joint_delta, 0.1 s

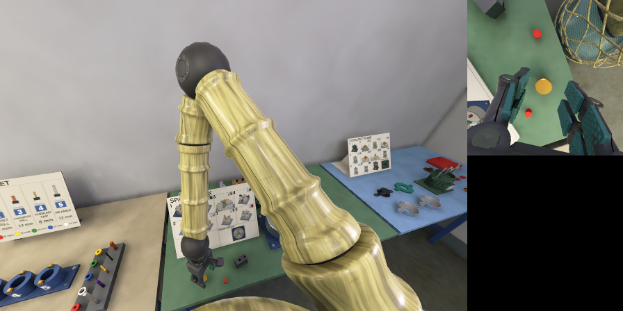R joints 126 -9 26 137 61 19 -78, 405 -26 95, -1 -1 -100, -66 75 0, 52. Torso joints 786. Base. Camera 132 -35 833, 76 -33 -57, -40 -92 0

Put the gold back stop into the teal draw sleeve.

R479509500494480516511500 B500500500
